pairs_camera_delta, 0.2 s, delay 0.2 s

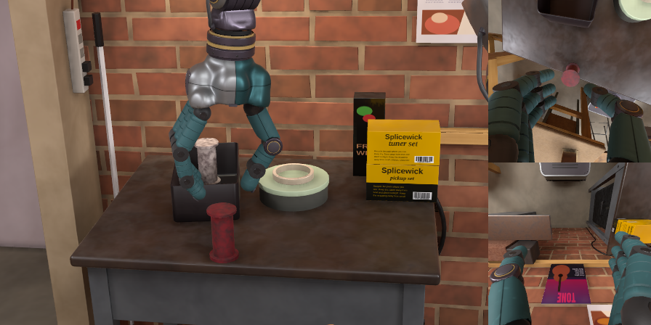R 642 -198 1612, 4 93 38, -98 -3 18, 202, tips 0 -119 232, 37 116 235, 0 116 235, -37 116 235. L -39 28 1491, -7 92 38, 99 0 17, 68, tips 0 49 232, 37 -47 234, 0 -47 235, -37 -47 234. Camera 1690, -4 -92 -38

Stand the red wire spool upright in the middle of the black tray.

R: position x=-1 y=+0 z=+2 rotation rx=+0.2 ry=+0.0 rz=+0.0 | L: position x=+1 y=+17 z=-5 rotation rx=-1.1 ry=-0.6 rz=-0.6 grip=+1 thumb thumb_x=+0 thumb_y=+0 thumb_z=+0 index index_x=+0 index_y=+0 index_z=+0 middle middle_x=+0 middle_y=+0 middle_z=+0 ring ring_x=+0 ring_y=+0 ring_z=+0
